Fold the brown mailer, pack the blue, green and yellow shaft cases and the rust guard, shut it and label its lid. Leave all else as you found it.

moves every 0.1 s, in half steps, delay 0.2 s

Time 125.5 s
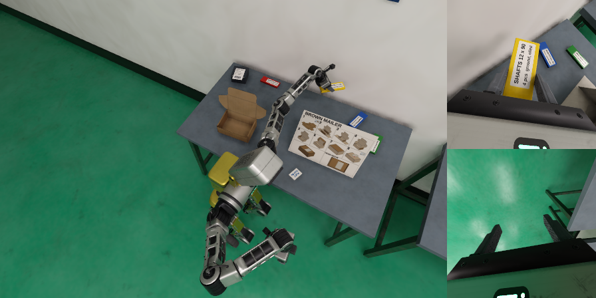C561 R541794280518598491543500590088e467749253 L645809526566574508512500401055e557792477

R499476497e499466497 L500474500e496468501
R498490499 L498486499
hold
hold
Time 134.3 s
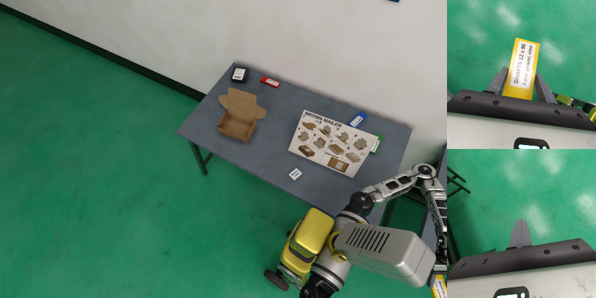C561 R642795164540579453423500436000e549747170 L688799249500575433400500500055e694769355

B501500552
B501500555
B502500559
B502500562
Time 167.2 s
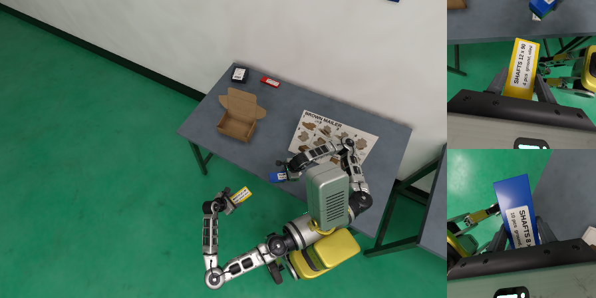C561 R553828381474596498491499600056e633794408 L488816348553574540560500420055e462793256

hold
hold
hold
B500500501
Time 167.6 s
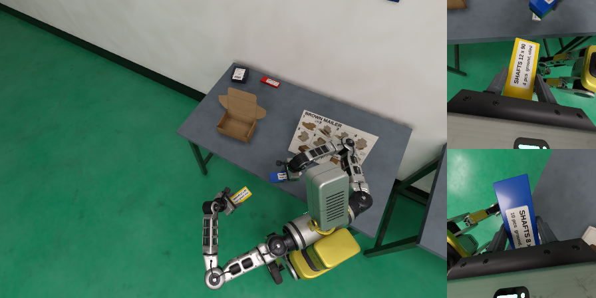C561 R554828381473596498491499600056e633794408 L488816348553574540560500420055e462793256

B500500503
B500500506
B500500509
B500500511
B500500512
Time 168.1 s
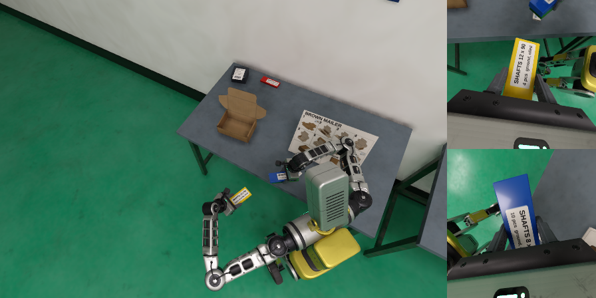C561 R553828381473596498490500600056e632794408 L487816347553574541561500421055e463793255

B500500514
B500500515
B500500516
B500500517
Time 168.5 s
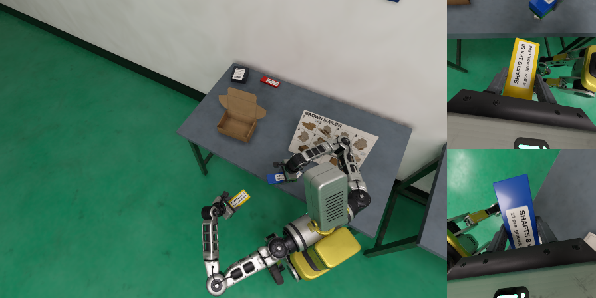C561 R549828379474596497486500599056e628794410 L486816343551574543564500423055e464793250

B500500517
B500500517
B500500516
B500500515
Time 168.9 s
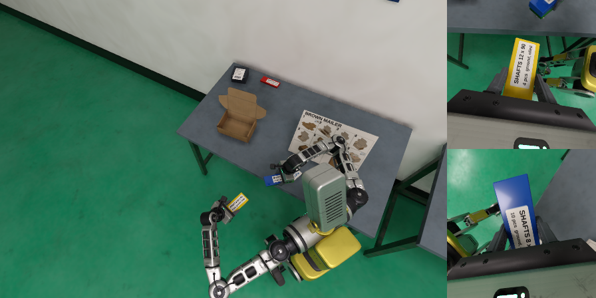C561 R545828377474596495481499598056e622794412 L483816338549574545568500427055e467793244

B500500514
B500500512
B500500510
B500500508
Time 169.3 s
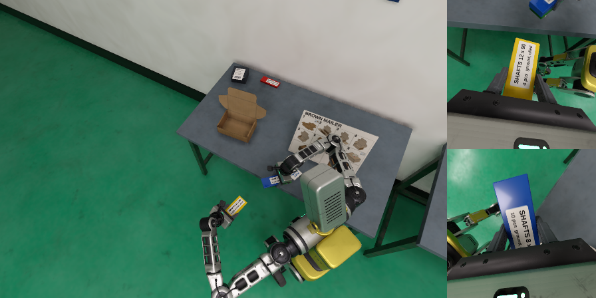C561 R542828375474596494477499597056e617794413 L482816333547574548571500430055e470793239

B500500506
B500500504
hold
B500500502
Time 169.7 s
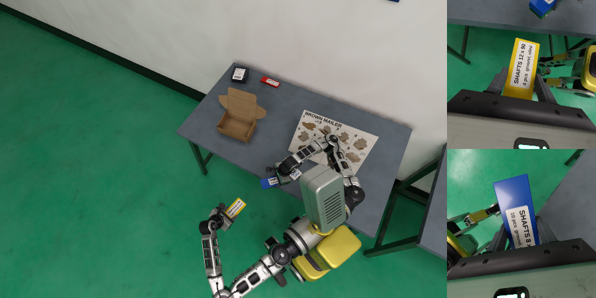C561 R540828374474596494475499597056e614794414 L481816331546574549573500431055e471793236

B500500504
B500500507
B500500509
B500500511
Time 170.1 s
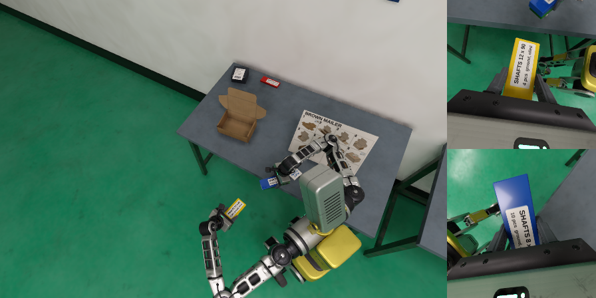C561 R540828374474596493474499596056e613794414 L481816330545574549573500432055e472793235

B500500513
B500500514
B500500516
B500500517
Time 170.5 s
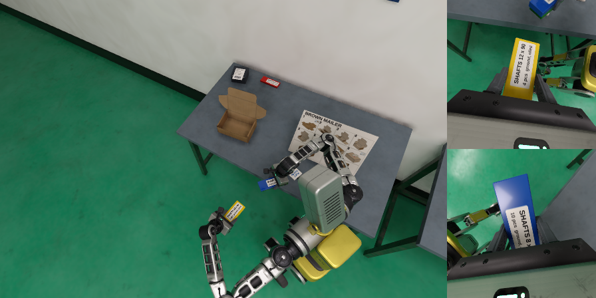C561 R537828372474596493470500596056e609794415 L480816326544574551576500435055e474793231

B500500517
B500500516
B500500516
B500500516
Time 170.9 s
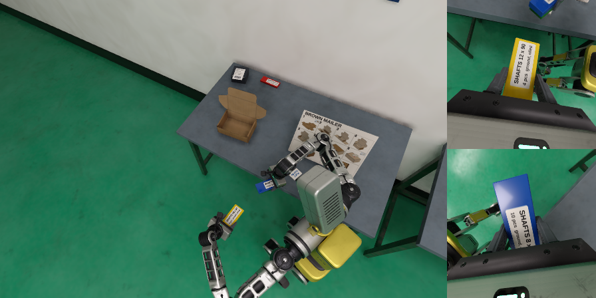C561 R533828370475596491466499594056e604794416 L479816321541574553579500438055e477793226

B500500515
B500500513
B500500511
B500500510
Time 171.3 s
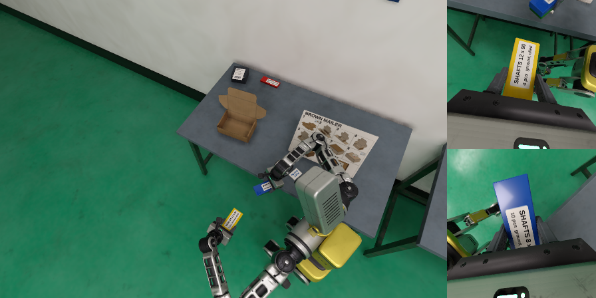C561 R530828367475596490461499592056e598794417 L478816316539574555582500442055e481793221

B500500507
B500500505
hold
B500500501
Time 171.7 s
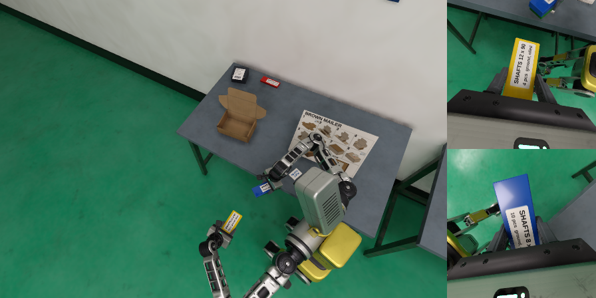C561 R528828366476596490459499591056e594794417 L477816313537574556583500444055e483793218

B500500502
B500500506
B500500508
B500500510
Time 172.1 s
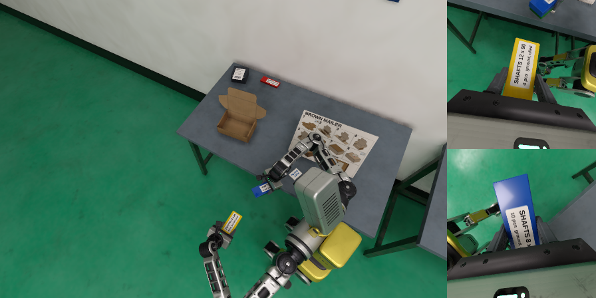C561 R528828365476596489458500591056e594794417 L477816312537574556583500445055e484793217

B500500512
B500500514
B500500515
B500500516
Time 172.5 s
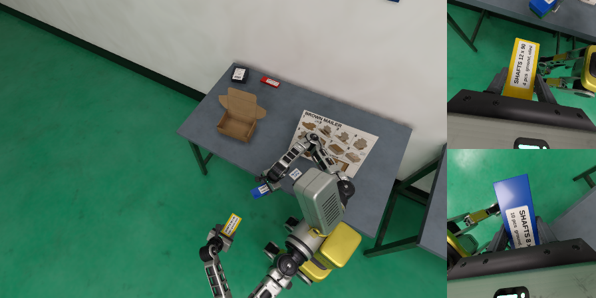C561 R526828363476596489455500589056e590794417 L477816309535574557585500448055e486793214

B500500517
B500500517
B500500517
B500500516
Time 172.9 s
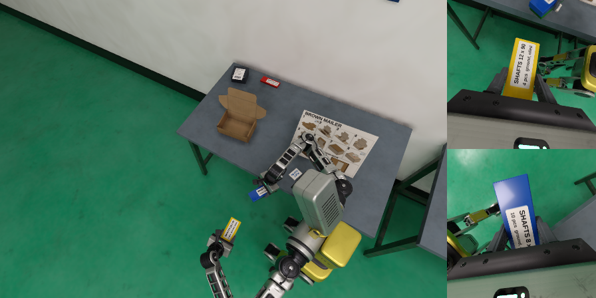C561 R523828360477596487451500587056e584794418 L476816303532574559588500452055e490793209

B500500515
B500500514
B500500513
B500500511
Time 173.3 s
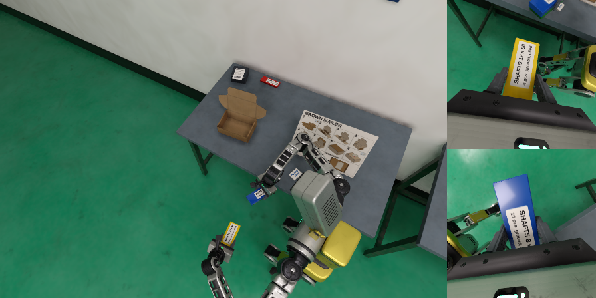C561 R520828357477596486447499585056e579794417 L476816298529574560590500456055e495793205

B500500509
B500500507
hold
B500500501
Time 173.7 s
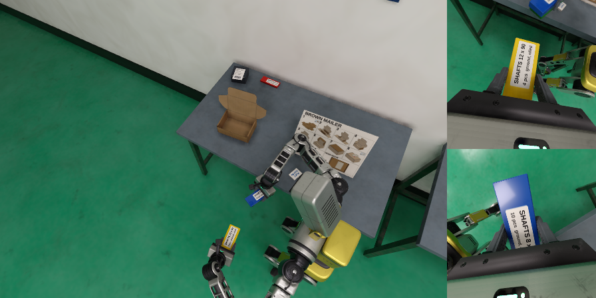C561 R518828355478596486444499583056e575794417 L476816295527574561591500459055e498793202

B500500502
B500500504
B500500506
B500500508
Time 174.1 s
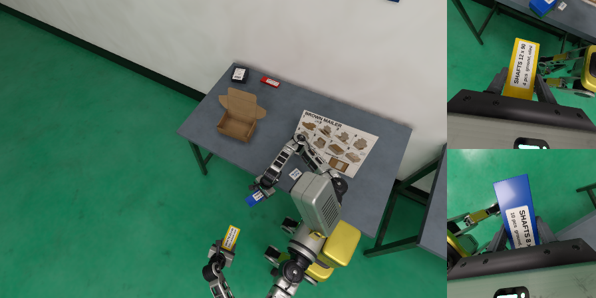C561 R518828355478596485444500583056e574794417 L476816294527574561592500460055e499793201

B500500510
B500500512
B500500514
B500500516
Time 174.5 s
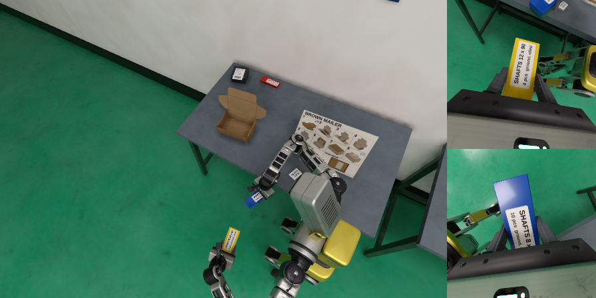C561 R516828353478596485442500581056e571794417 L477816291525574562593500462055e501793199

B500500517
B500500517
B500500517
B500500516
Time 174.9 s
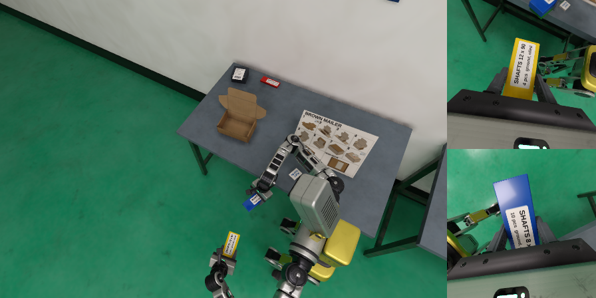C561 R514828349479596484438499578056e565794416 L477816286522574563594500467055e506793195

B500500516
B500500515
B500500514
B500500513
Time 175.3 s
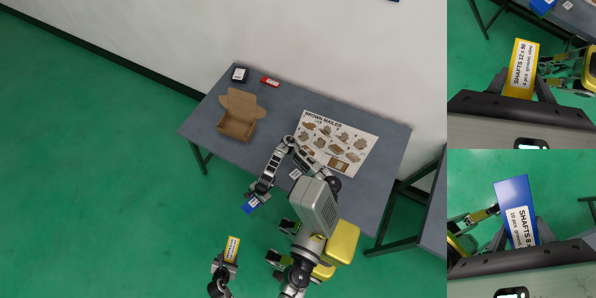C561 R511828346480596483434499575056e560794415 L478816280519574564596500471055e511793191

B500500511
B500500509
B500500506
B500500504
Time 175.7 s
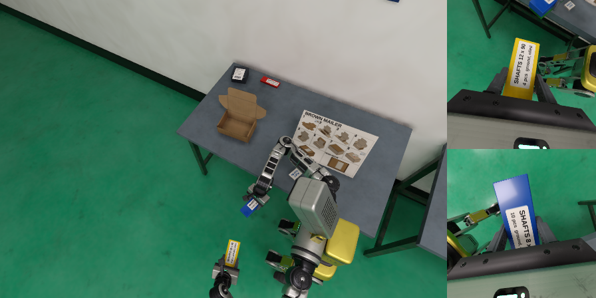C561 R509828343480596482431499573056e555794413 L479816276517574565597500475055e516793188

hold
B500500505
B500500509
B500500508
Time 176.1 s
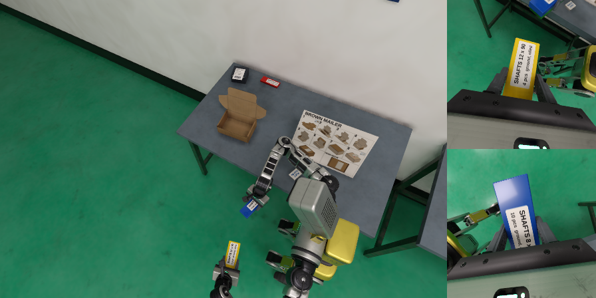C561 R509828342481596482430499572056e554794413 L479816275516574565597500476055e517793187

hold
B502500500
B503500499
B505500499
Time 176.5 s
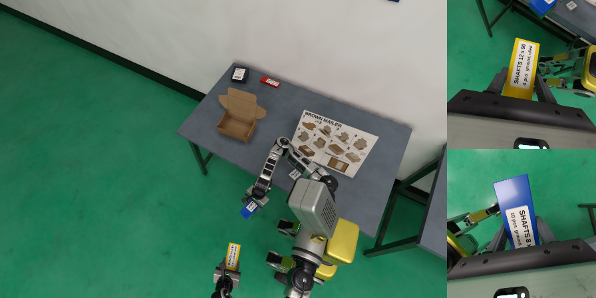C561 R508828341481596482429499571056e551794412 L479816273515574565597500478055e519793186

B506500499
B508500500
B509500500
B509500500
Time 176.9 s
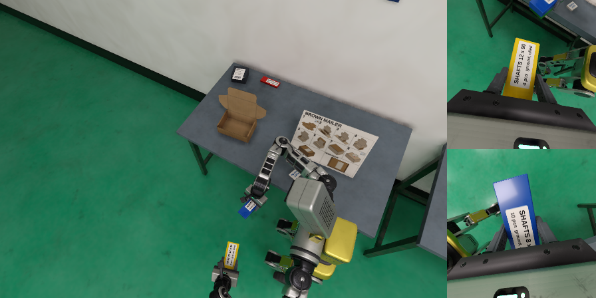C561 R506828342481596482429499571056e550794413 L477816275515574565597500477055e517793187

B509500499
B510500499
B511500499
B510500499
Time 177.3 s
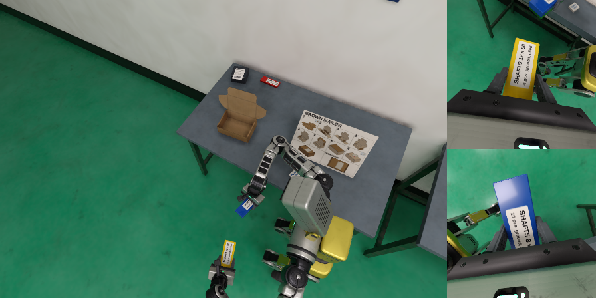C561 R503828344481596482429499571056e547794415 L473816276515574565597500477055e513793189

B510500499
B509500500
B508500500
B507500500
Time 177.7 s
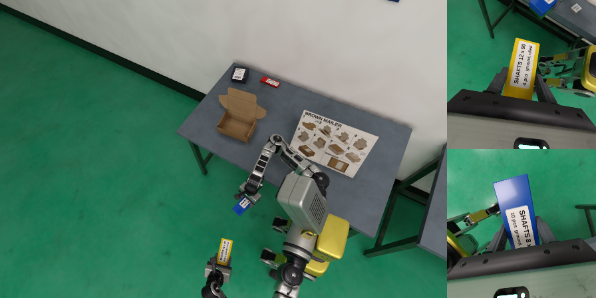C561 R499828346481596482430499571056e543794417 L469816279515574565597500477055e509793191

B506500499
B505500499
hold
B502500500
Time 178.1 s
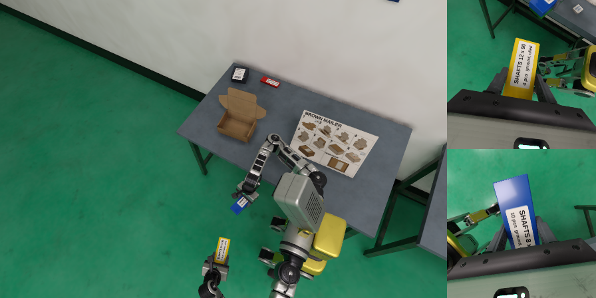C561 R496828347481596482430500571056e540794418 L467816280516574565597500477055e506793192

hold
B502500500
B503500500
B505500500
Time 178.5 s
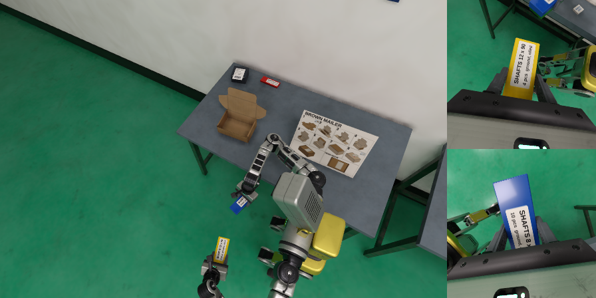C561 R495828347481596482430500571056e539794419 L466816280516574565597500477055e505793193

B506500500
B508500500
B509500499
B509500499
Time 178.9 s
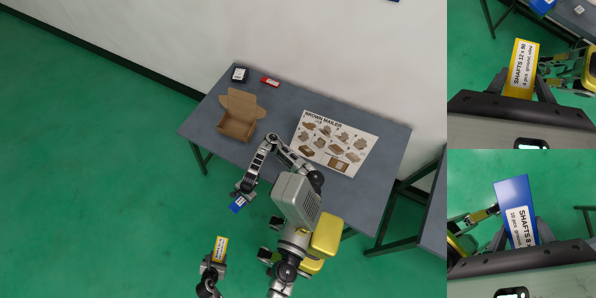C561 R493828348481596482430499571056e538794420 L464816281515574565597500477055e503793194

B510500499
B510500500
B510500500
B510500499
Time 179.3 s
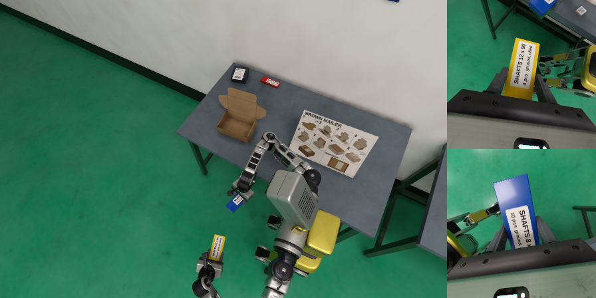C561 R490828350481596482430499571056e534794421 L460816283516574565597500477055e499793196

B510500499
B509500499
B507500500
B506500500
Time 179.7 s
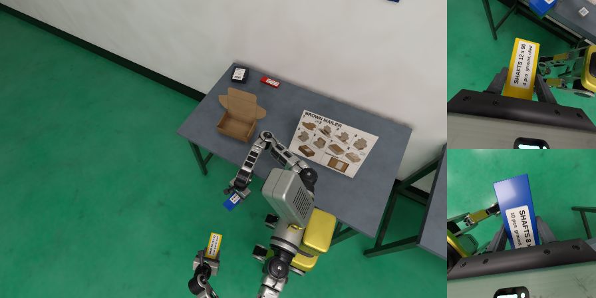C561 R486828352481596482430500571056e530794423 L456816285516574565597500476055e495793198

B504500500
B503500499
hold
B501500500
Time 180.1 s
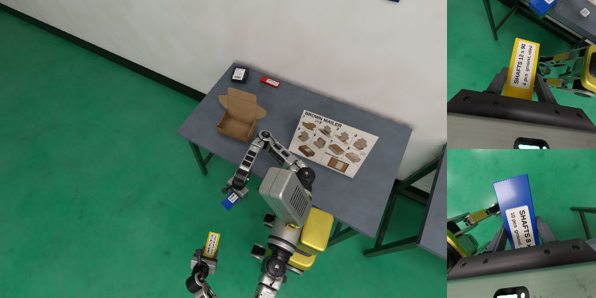C561 R484828353481596482430500571056e528794425 L454816286516574565597500476055e493793199

B502500500
B504500500
B505500500
B506500500
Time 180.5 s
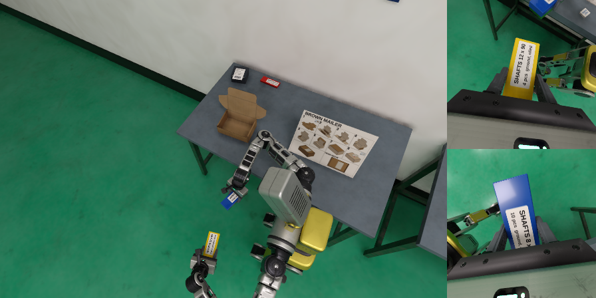C561 R483828354481596482430499572056e528794425 L453816287516574565597500476055e492793199

B508500499
B509500499
B510500499
B510500500
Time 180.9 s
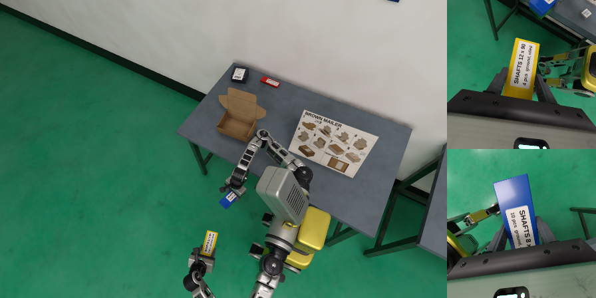C561 R481828355481596482430499572056e525794426 L451816288516574565597500476055e490793200

B510500500
B510500499
B510500499
B509500499
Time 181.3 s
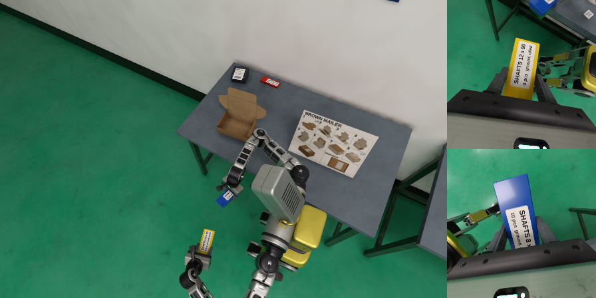C561 R477828357481596482430499572056e522794428 L447816290516574565597500476055e486793202

B508500500
B507500500
B506500500
B505500499
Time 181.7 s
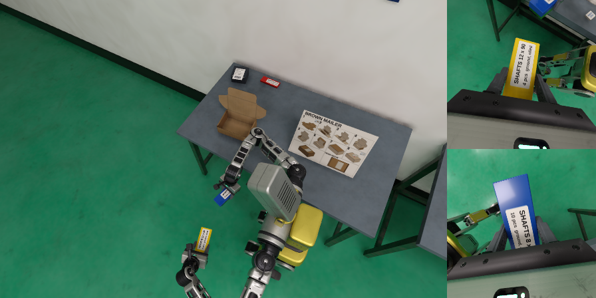C561 R473828359481596482430500572056e518794430 L443816292516574565597500476055e482793204

hold
B501500500
B501500500
B502500500
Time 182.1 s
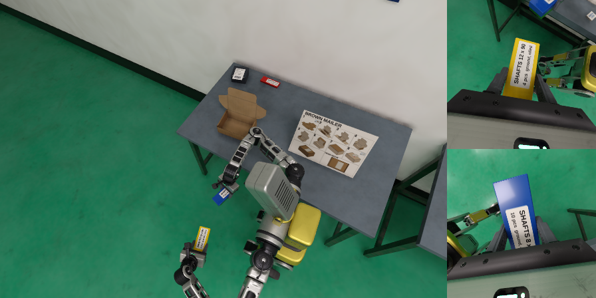C561 R472828360481596482431500572056e517794431 L441816293516574565597500476055e480793205

B504500500
B506500500
B507500499
B508500499
